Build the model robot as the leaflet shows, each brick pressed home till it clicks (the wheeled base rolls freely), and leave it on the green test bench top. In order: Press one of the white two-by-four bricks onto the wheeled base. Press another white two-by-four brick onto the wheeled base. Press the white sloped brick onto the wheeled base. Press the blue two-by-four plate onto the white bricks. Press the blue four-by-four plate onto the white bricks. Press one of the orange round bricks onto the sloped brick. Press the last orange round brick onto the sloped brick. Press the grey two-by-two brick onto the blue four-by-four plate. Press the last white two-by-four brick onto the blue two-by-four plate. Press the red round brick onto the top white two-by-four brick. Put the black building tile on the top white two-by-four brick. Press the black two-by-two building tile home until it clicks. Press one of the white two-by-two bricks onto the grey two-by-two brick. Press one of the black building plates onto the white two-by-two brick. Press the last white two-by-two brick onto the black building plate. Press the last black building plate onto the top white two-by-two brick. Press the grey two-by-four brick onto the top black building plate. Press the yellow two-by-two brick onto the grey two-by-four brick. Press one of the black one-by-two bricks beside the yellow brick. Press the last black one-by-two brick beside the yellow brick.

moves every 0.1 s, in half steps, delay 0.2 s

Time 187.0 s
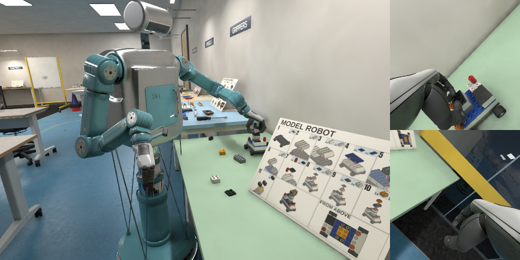C515 R461587410500600500521500402014t515526624i515568625m507544574e394567461 L580588539501600499400501493008t518470606i518438608m506455563e532531608

hold
L501506502501500502500t500496499i501505499
L499510503t500499500i500501500
L499510503t500501500i500499500
L499508503t500502500i500498500
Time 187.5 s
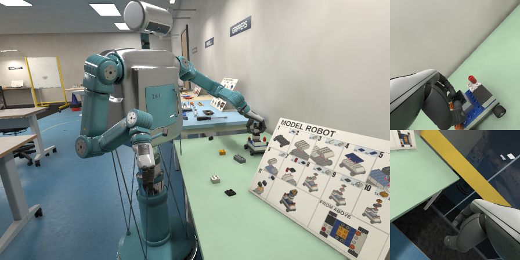C515 R461587410500600500521500402014t515526624i515568625m507544574e394567461 L580587539501600499400501493008t518470607i518438608m506455563e532531608

Lt500503500i500497500
L498502501t499504500i499496500
L498490501t499508500i499491500m500501504
L500478500i498491500m500502507
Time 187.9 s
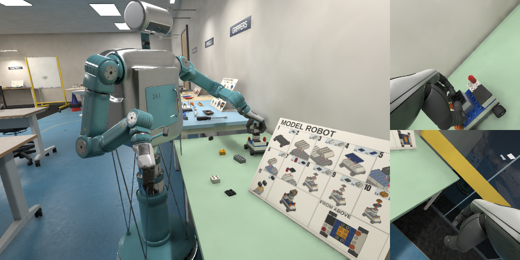C515 R461587410500600500521500402014t515526624i515568625m507544574e394567461 L580588540501600499400501493010t518471606i518437607m506455563e532531609

L500470500t499502500i499495500m500502507
L500470500i500500501m500500506
L500480500i500502500m500499504
Lt500499500m500499503
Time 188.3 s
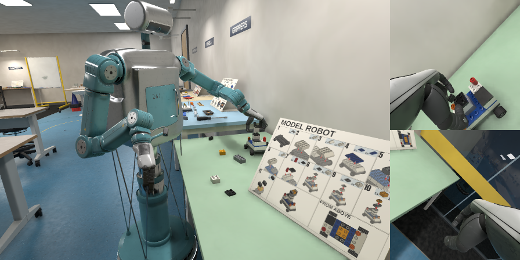C515 R461587410500600500521500402014t515526624i515568625m507544574e394567461 L579583540501600499400501493020t517477606i517428607m506457570e533529609

hold
Lm500500501
Li500500501
Lt501502504i500496506m500500504
Lt501511514i501485515m499495523
Lt502524517i503473516m498472544
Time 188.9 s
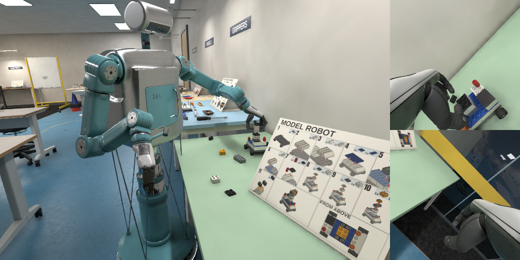C515 R461587410500600500521500402014t515526624i515568625m507544574e394567461 L579581540501600499400501493018t517476606i517430608m506456574e533529609

Lt498531511i504474509m499448543
Lt498524503i506482501m500445525
Lm502467506
Lt499505499i503496499m502484500
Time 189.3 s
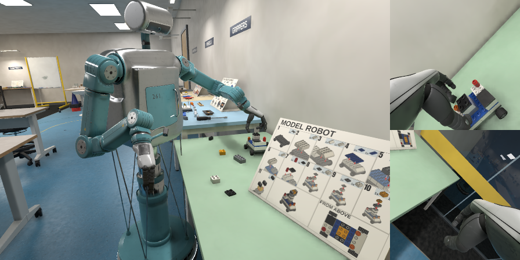C515 R461587410500600500521500402014t515526624i515568625m507544574e394567461 L579581540501600499400500493079t517504624i520400625m504419623e533529609

Lt499502500
hold
hold
hold
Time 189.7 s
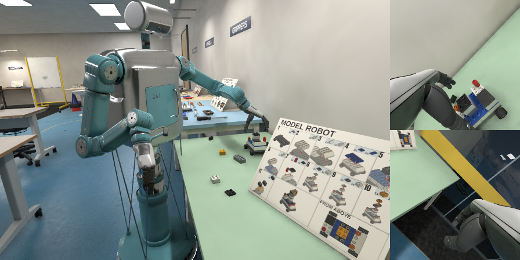C515 R461587410500600500521500402014t515526624i515568625m507544574e394567461 L579581540501600499400500493096t515512623i524394624m506395625e533529609

L492488489500506500500t500497501i500507502m500504501
L480478475500514500500t500492501i500513501m500509500
L464476453500522500500t500489501i500515501m500512500
L451482438501528502500t500489500i500512500m500512500
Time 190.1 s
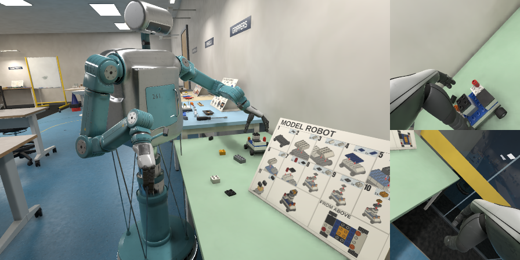C515 R461587410500600500521500402014t515526624i515568625m507544574e394567461 L578580538501600499400501496096t515511624i524398625m506396625e533529609

L443486426500534500500t500489500i500511500m500512500
L437490420500536500500t500488500i500511500m500512500e511524456
L434494418500536500500t500488500i500505500m500511500e511524449
L434496418500536500500t500495500i500503500m500505500
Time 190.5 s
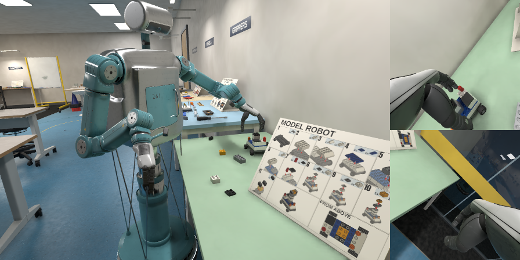C515 R461587410500600500521500402014t515526624i515568625m507544574e394567461 L567576524500600499402501518067t515496624i524416625m506412625e535533601

L434498418500536500500t500496500m500503500
L435498417501536502500t500499500
L435500417501536502500t500495500i500503500m500503500
L434502418500536500500t500499500i500501500m500501500e503518433
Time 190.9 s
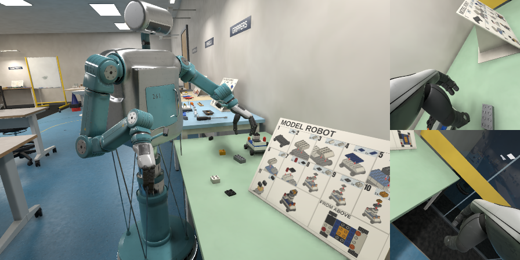C515 R461587410500600500521500402014t515526624i515568625m507544574e394567461 L553575506501600500410501544053t515488624i524420625m506420625e537540588

L434504418498536501500t500495500i500503500m500503500e501514434
L434508418498536501500t500501500i500499500m500499500e497514431
L436514418498536501500t500501500
L437518420500536500500
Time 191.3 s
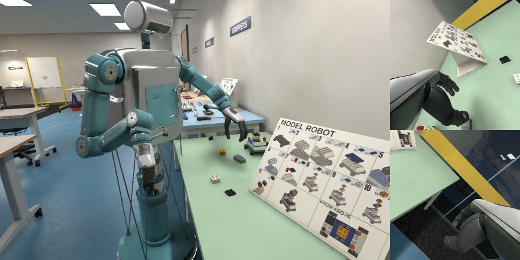C515 R461587410500600500521500402014t515526624i515568625m507544574e394567461 L539576488500600500425500566047t515484624i524423625m506423625e537543573

L437528420500536500500
L439538424500534500500
L446550433498534501500
L457562444498534501500
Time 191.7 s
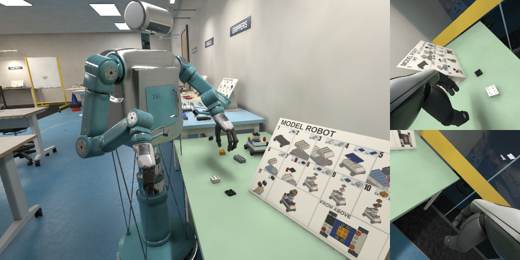C515 R461587410500600500521500402014t515526624i515568625m507544574e394568461 L525581470501600501445500584050t515486624i524421625m506421625e533546558

L469566462498530501500e487506480
L482564478498524501500
L494554492498516501500
L497540499500510500500
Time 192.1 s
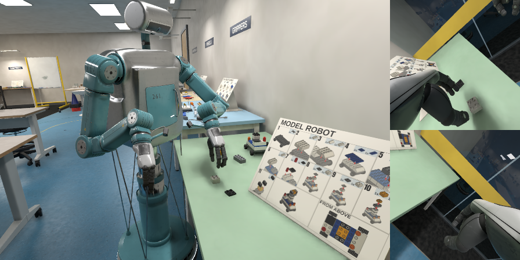C515 R461587410500600500521500402014t515526624i515568625m507544574e394567461 L517593460501600501466500594050t515486624i524421625m506421625e530548553

L500520500500506500500
hold
hold
hold
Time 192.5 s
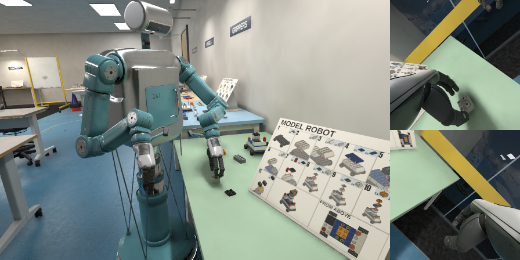C515 R461587410500600500521500402014t515526624i515568625m507544574e394567461 L516600459500600500473500596050t515486624i524421625m506421625e529549553

L501514502t500495500i500505500m500505500
L501526502
L500530500t500495500i500505500m500505500
L500526500t500496500i500505500m500505500
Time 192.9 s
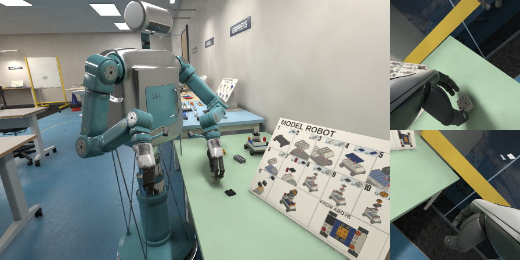C515 R461587410500600500521500402014t515526624i515568625m507544574e394567461 L517603459500600500473500596043t515482624i524425625m506424625e528550554

Lt500496500i500505500m500505500
L500504500t500496500i500505500m500505500
Lt500496500i500505500m500505500
Lt500496500i500505500m500505500
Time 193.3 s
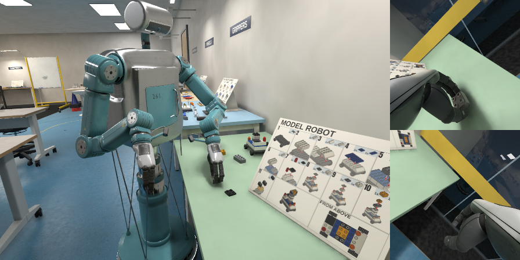C515 R461587410500600500521500402014t515526624i515568625m507544574e394567461 L517607459500600500473500596031t515477625i524431626m506431625e527551554

Lt499500500i500506500m500505500
Lt501485496i499507498m500506497
L500498500t503469489i498513495m499512494
L500480500500496500500t505457481i497518492m499517491
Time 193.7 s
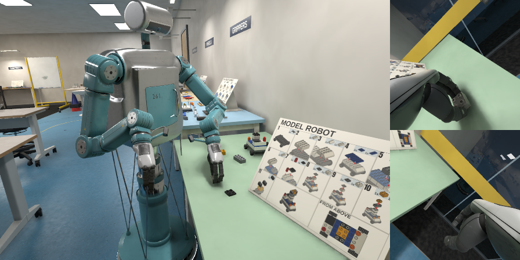C515 R461587410500600500521500402014t515526624i515568625m507544574e394567461 L517607459500600500473500596028t515477625i524435626m506434625e527551554

L503458501500490500500t505460482m499518492
L506434506500482500500t504460482i498521492m499519491
L511418512500474500500e516486501
L520412525500468500500
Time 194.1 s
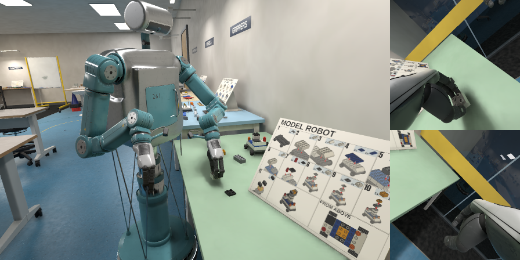C515 R461587410500600500521500402014t515526624i515568625m507544574e394567461 L517598460500600500466500594025t516474624i524434625m506434625e528550554

L531412538500466500500
L543420552500466500500
L552432563500464500500
L558448571503464501500
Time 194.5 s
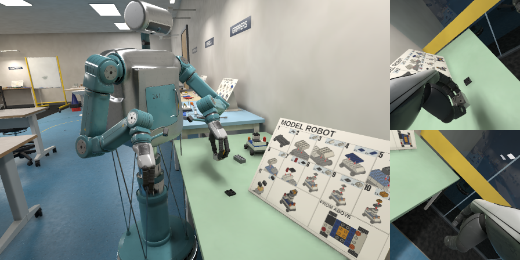C515 R461587410500600500521500402014t515526624i515568625m507544574e394567461 L523580467500600499445501583025t515474624i525434625m506434625e532547557

L561460576503466501500e524480553
L565472581502466499500e521480561
L567480584502464499500e515484567
L567488584502464499500e509484568
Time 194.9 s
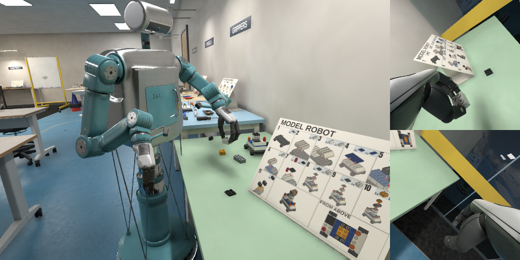C515 R461587410500600500521500402014t515526624i515568625m507544574e394567461 L536571484500600499425500566025t515474624i525434625m506434625e537543569

L566494582502466499500
L566498582500466500500
L566500582500466500500
L566502582502466499500
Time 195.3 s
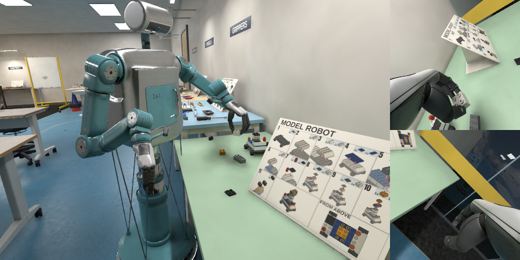C515 R461587410500600500521500402014t515526624i515568625m507544574e394567461 L550569502500600499410500544025t515474624i525434625m506434625e538540584

L567504584502464499500
L567506584500464500500e495470559
L566508582500466500500e495466555
L565510579502468499500
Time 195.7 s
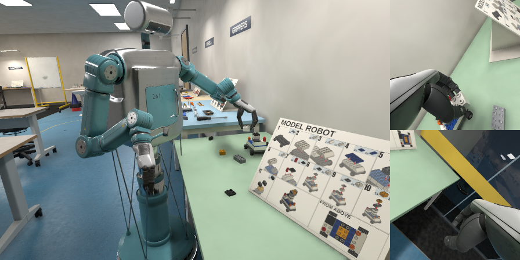C515 R461587410500600500521500402014t515526624i515568625m507544574e394567461 L565570520500600500402500519025t515474624i525434625m506434625e536535598

L559516573502468499500
L548522561500472500500
L536526547500478500500
L521528527502486499500
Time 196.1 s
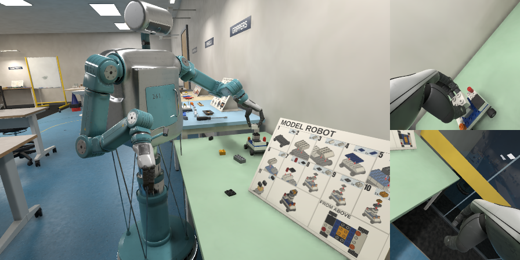C515 R461587410500600500521500402014t515526624i515568625m507544574e394567461 L577573536500600500400500496025t515474624i525434625m506434625e534530607

L510526510502492499500t506460482i496521492
L501518502
hold
hold
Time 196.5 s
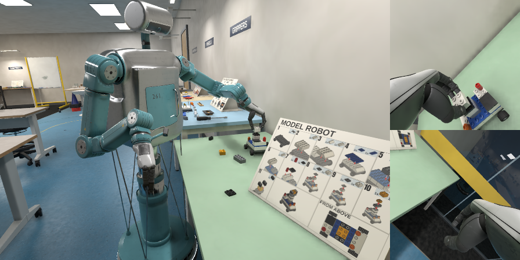C515 R461587410500600500521500402014t515526624i515568625m507544574e394567461 L580578539500600500401500489025t516474624i524434625m506434625e533531607

hold
L499500498500502500500
L497502499498504501500
L498506501
L498510501
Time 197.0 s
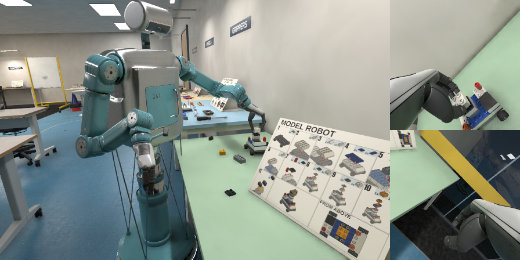C515 R461587410500600500521500402014t515526624i515568625m507544574e394567461 L579579539499600500400499491025t516474624i524434625m505434625e533531608

L500512500
L500514500
L500514500
L498516501
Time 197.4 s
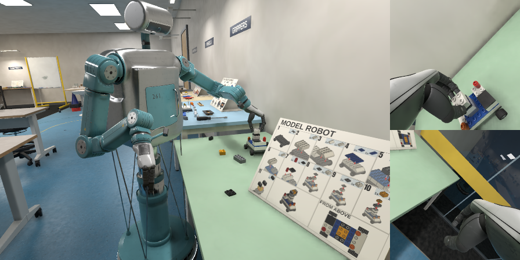C515 R461587410500600500521500402014t515526624i515568625m507544574e394567461 L580581539499600500400499491025t516474624i524434625m505434624e532531608

L498518501
L498516501
L498516501
L498518501
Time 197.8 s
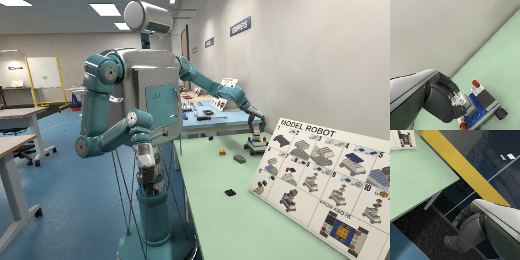C515 R461587410500600500521500402014t515526624i515568625m507544574e394567461 L580582539500600499400500491025t516474624i524434625m505434624e532532608

L498520501t504460482m500518492
hold
hold
hold
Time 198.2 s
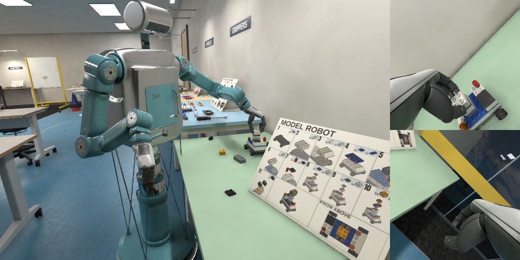C515 R461587410500600500521500402014t515526624i515568625m507544574e394567461 L580582539500600499400500491025t516474624i524434625m506434624e532532608

L501506502t502478493i499511497m499510496
L499510503t500499500i500501500m500501500
L499510503t500501500i500499500m500499500
L496506502t500501500i500498500m500498500
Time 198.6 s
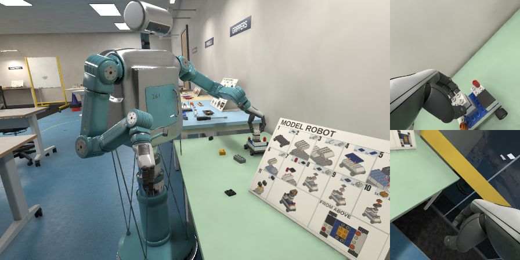C515 R461587410500600500521500402014t515526624i515568625m507544574e394567461 L580582539500600499400500491027t516476624i524434625m506434624e532532608

Lt500501500i500498500m500498500
L498498501t500502500i500498500m500498500
L498488501t500507500i499492500m500492500
L500478500t499506500i499490500m500490500
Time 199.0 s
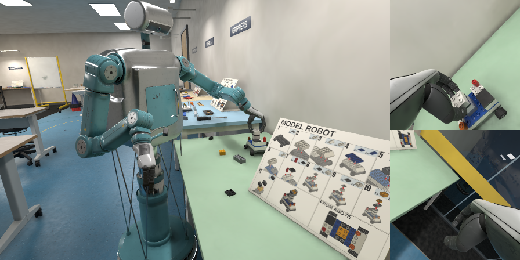C515 R461587410500600500521500402014t515526624i515568625m507544574e394567461 L579582539499600500400499491032t516477624i524431625m506431625e532532608

L502472499t499503500i500494500m500494500
L502472499i501500500m500500501
L500482500i500502500
hold
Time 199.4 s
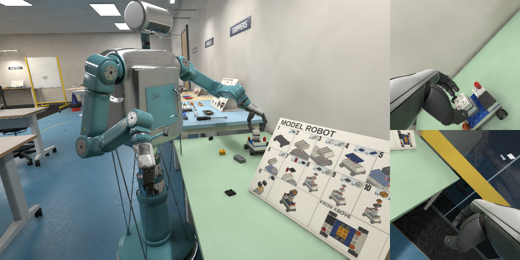C515 R461587410500600500521500402014t515526624i515568625m507544574e394567461 L579577539499600500400499491045t515482624i524423625m506423625e533530608

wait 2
Lt500501500i500499500m500500499
Lt500507502i499491502m499510495
Lt500517501i496481501m499523480
Lt500525499i495475499m499529462
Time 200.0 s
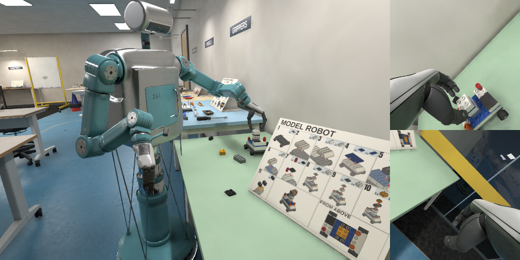C515 R461587410500600500521500402014t515526624i515568625m507544574e394567461 L579576539499600500400499491045t515484625i523421626m506427624e533530608

Lt500522497i494480497m500520457
Li498490497m501508475
Li497497499m501501489
Lm501500496
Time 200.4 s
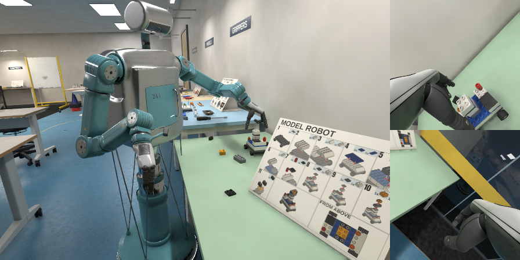C515 R461587410500600500521500402014t515526624i515568625m507544574e394567461 L579576539499600500400499491069t515510623i517396624m506457579e533530608

hold
Li499500500m500500498
hold
hold
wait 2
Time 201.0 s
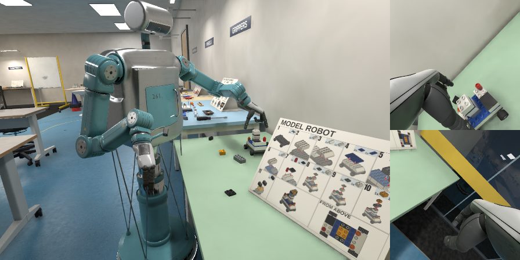C515 R461587410500600500521500402014t515526624i515568625m507544574e394567461 L579576539499600500400499491072t515512623i515394624m506456574e533530608

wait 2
L491504482500506500500t500490501i500504501
L481508460500514500500t500485502i500509502
L470512439500522500500t500485498i500511501
L461514423500526500500t500487491i500513496
L455518411500528500500t501488484i500511492
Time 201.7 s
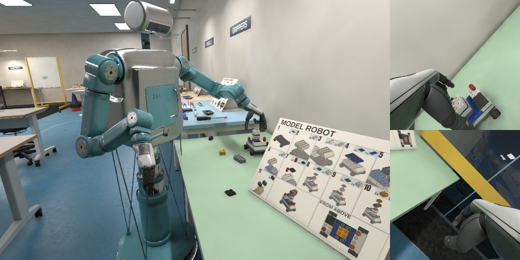C515 R461587410500600500521500402014t515526624i515568625m507544574e394567461 L576578532499600500400499500053t515498624i515404626m506456574e533534604

L454520405500530500500t501491485i500512485e506532438
L453520403500532500500t501490490i501511486e506528438
L454520405499532498500t501489496i501510491e502526436
L451522404498532501500t500496499i501509497
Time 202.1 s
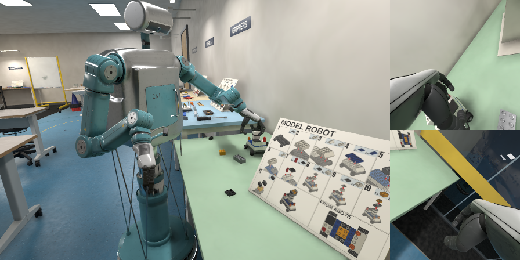C515 R461587410500600500521500402014t515526624i515568625m507544574e394567461 L566582512499600500403499523030t516484607i516421611m506456574e535541590

L451522404498532501500t500497500i500503499
L451522404498532501500i501504500
L454520405500532500500i500502500
L454522405500532500500t500499500e495510430
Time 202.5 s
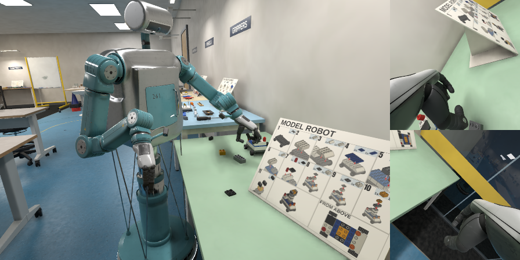C515 R461587410500600500521500402014t515526624i515568625m507544574e394567461 L556586491499600500411499545020t517478606i517429608m506456574e534546575

L453524403497532499500i500502500e492506430
L452526405497532499500t501496499i501505498m500500498e488504430
L452526405498532501500t500499500i500501500m500500499
L452528405498532501500i500498500m500500501
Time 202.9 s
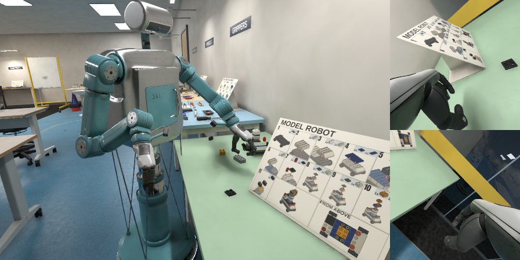C515 R461587410500600500521500402014t515526624i515568625m507544574e394567461 L546592470500600500424500565017t517476606i517432607m506456574e532548559

L453530407498532501500m500500501
L456532408499532498500
L458534412499530498500
L462536425498526501500
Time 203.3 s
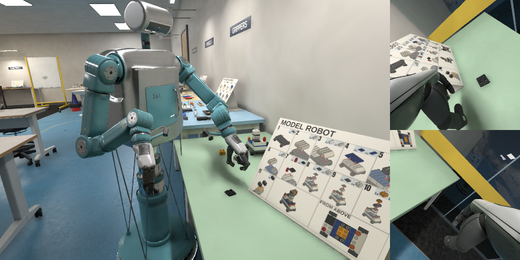C515 R461587410500600500521500402014t515526624i515568625m507544574e394567461 L536598449500600500442500581017t517476606i517430607m506457574e527547543

L472536443498522501500
L483536464498516501500e483490464
L491532482498510501500e494490480
L497520495e499494494
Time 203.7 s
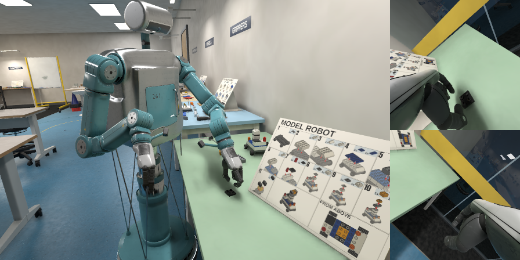C515 R461587410500600500521500402014t515526624i515568625m507544574e394567461 L530606436500600500457500590017t517476606i517430607m506457574e521545530

hold
hold
L501500502500500500500
L500502500
L500508500
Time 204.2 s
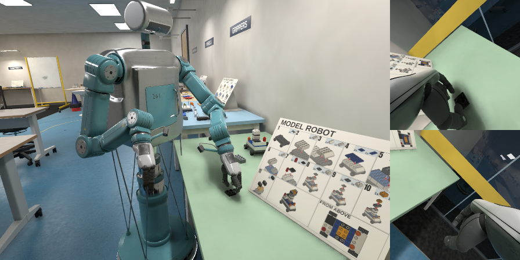C515 R461587410500600500521500402014t515526624i515568625m507544574e394567461 L529608435500600500458500591017t517476606i517430607m506457574e521544529

L500512500e503496496
L501514502e504494495
L503512501e503494496
L500508500
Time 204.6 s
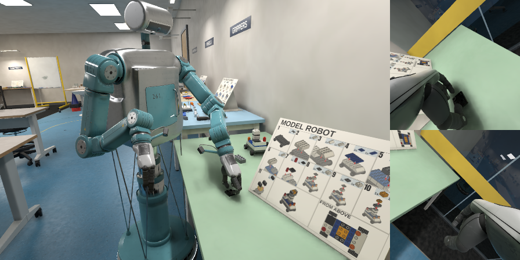C515 R461587410500600500521500402014t515526624i515568625m507544574e394567461 L529611436500600500458500591017t517476606i517430607m506457574e521544529

hold
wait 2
Lt501495500i500505500
hold
hold
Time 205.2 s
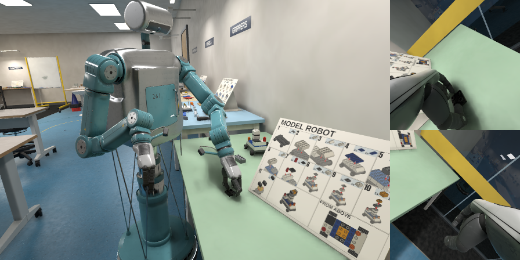C515 R461587410500600500521500402014t515526624i515568625m507544574e394567461 L529611435500600500458500591017t517475606i517430607m506457574e521543528

Li500505500
Lt500501500
Lt500501499i500502499
Lt500498498i501503498m500500497
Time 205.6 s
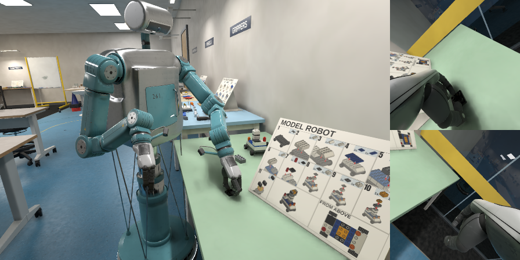C515 R461587410500600500521500402014t515526624i515568625m507544574e394567461 L529611435500600500458500591010t518471607i518436608m506457574e521543528

Lt500493497i501507497
Lt500496499i500504499m500500497
Lt500498500i500502500m500500497
Lm500500497
